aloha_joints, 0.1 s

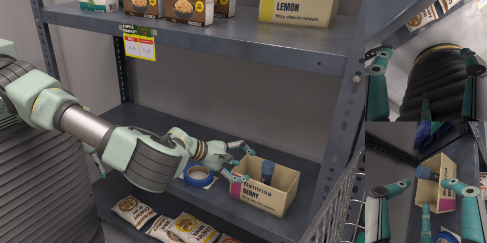R joints 14 78 -45 112 19 -80 -53, 466 -599 611, 65 -60 -46, -35 30 -89, 70, tips 0 -44 147, 37 21 147, -37 21 147. L joints 51 12 -94 107 84 -109 -139, 313 -16 442, 0 0 -100, 0 -100 0, 142, tips 0 82 147, 71 -41 147, -71 -41 147. Torso joints 109. Camera -273 -903 1207, 71 51 -49, 58 -82 -2
[0.882, 0.210, -1.649, 1.862, 1.473, -1.903, -2.419, 1.00, 0.000, 0.082, 0.147, 0.071, -0.041, 0.147, -0.071, -0.041, 0.147, 0.240, 1.355, -0.787, 1.947, 0.340, -1.393, -0.920, 0.49, 0.000, -0.044, 0.147, 0.037, 0.021, 0.147, -0.037, 0.021, 0.147, 0.109]

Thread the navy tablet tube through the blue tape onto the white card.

[0.882, 0.211, -1.649, 1.862, 1.473, -1.903, -2.419, 1.00, 0.000, 0.082, 0.147, 0.071, -0.041, 0.147, -0.071, -0.041, 0.147, 0.209, 1.346, -0.785, 1.884, 0.220, -1.374, -0.843, 0.50, 0.000, -0.044, 0.147, 0.037, 0.021, 0.147, -0.037, 0.021, 0.147, 0.109]
